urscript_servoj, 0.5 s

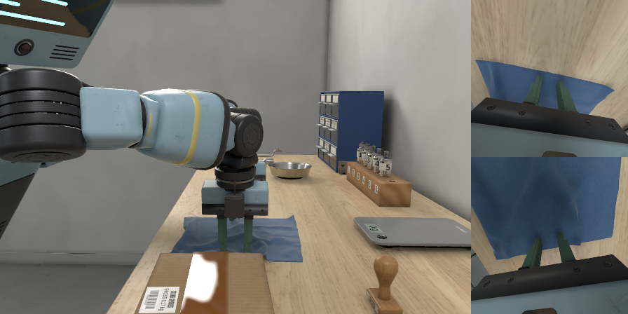R joints 135 23 -108 76 -70 77 -40, 603 -118 14, 0 11 -99, 100 -1 0, 30. L joints 125 20 -91 72 97 -88 -40, 610 98 14, 0 -10 -100, 100 -2 0, 28. Torso joints 355. Camera 616 -848 286, -2 99 -15, 100 2 1
servoj([2.3615, 0.4007, -1.8847, 1.3247, -1.2189, 1.3403, -0.7037]) # right
rq_move(185) # right
servoj([2.1792, 0.3548, -1.5814, 1.2498, 1.6912, -1.5277, -0.6941]) # left
rq_move(189) # left
set_torso([0.355])

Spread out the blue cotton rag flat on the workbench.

servoj([2.3558, 0.3872, -1.8854, 1.3137, -1.2197, 1.3410, -0.7001]) # right
rq_move(242) # right
servoj([2.1717, 0.3600, -1.5807, 1.2443, 1.6917, -1.5276, -0.7057]) # left
rq_move(242) # left
